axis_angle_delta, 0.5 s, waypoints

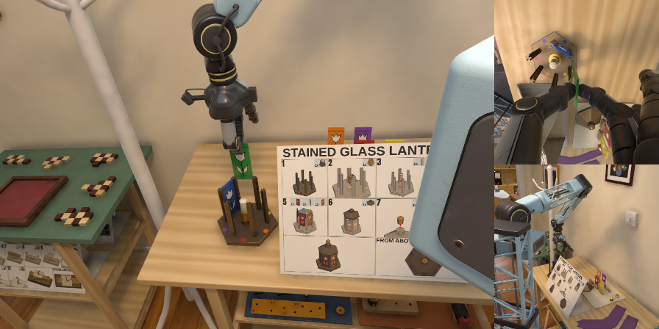R 736 -34 240, 7 -7 -99, 70 -71 10, 0, tips 0 -12 175, 30 100 175, 0 9 178, -30 105 172. Camera 143 308 680, 69 -42 -60, -59 -79 -13

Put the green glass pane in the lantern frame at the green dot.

position: 0.0 -0.1 -5.9; gripper: 0.1; thumb: 0.0 1.0 -0.5; index: 0.0 0.0 0.0; middle: 0.0 -1.7 -0.8; ring: 0.0 0.4 -0.2
